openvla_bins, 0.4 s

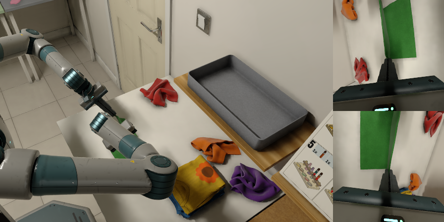R -127 156 1255, 40 42 82, 74 -67 -2, 3. L -257 9 1393, 49 54 68, -74 67 1, 2. Base. Camera 1115, 0 -69 -73

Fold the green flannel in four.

108 149 132 141 146 113 0 108 149 132 142 144 114 1 128 128 128
